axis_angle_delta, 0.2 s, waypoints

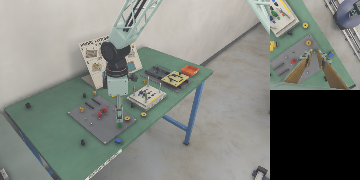R 795 78 80, 0 -1 -100, -75 66 -1, 26. Base. Camera 277 534 710, 55 -60 -57, -73 -68 1

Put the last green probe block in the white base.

position: -0.1 0.1 -0.8; rotation: 0.88 0.26 -0.39 0.6
